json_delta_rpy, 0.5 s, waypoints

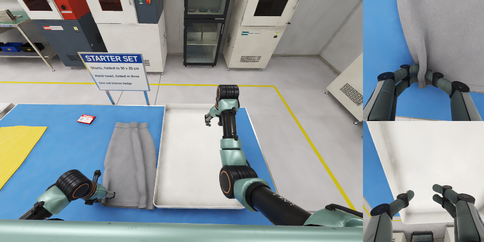R 582 -168 131, 15 0 -99, 0 100 0, 37, tips 0 -28 146, 12 26 147, -12 26 147. L 234 348 17, 0 1 -100, 7 -100 -1, 10, tips 0 12 142, 12 -15 144, -12 -15 145. Base. Head 1 51. Camera 128 2 714, 62 1 -78, 2 -100 0

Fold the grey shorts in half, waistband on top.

{"right": {"position": {"x": 0.2, "y": 0.3, "z": 0.0}, "thumb": {"thumb_x": 0.0, "thumb_y": 0.1, "thumb_z": 0.1}, "index": {"index_x": 0.0, "index_y": 0.1, "index_z": -0.1}, "middle": {"middle_x": 0.0, "middle_y": 0.1, "middle_z": -0.1}}, "left": {"position": {"x": 0.1, "y": -3.9, "z": -1.1}, "rotation": {"roll": -0.1, "pitch": 0.1, "yaw": 0.0}, "grip": 0.00, "thumb": {"thumb_x": 0.0, "thumb_y": -13.4, "thumb_z": -4.8}, "index": {"index_x": 0.0, "index_y": 11.2, "index_z": -3.0}, "middle": {"middle_x": 0.0, "middle_y": 11.4, "middle_z": -3.1}}}
